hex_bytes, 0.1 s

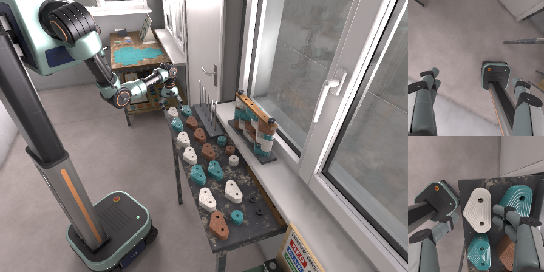R -186 731 1165, -2 100 7, 95 0 30, 62, tips 0 -40 145, 12 39 147, -12 39 147. L -622 606 1414, 0 100 0, 78 0 -62, 126, tips 0 75 145, 12 -74 147, -12 -74 147. Base. Camera 782, 0 62 78, 100 0 0

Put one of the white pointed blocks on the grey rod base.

7FF80180D80080080081B800800800800800800800800800800800800800800800000800800800800800800800800800800800800
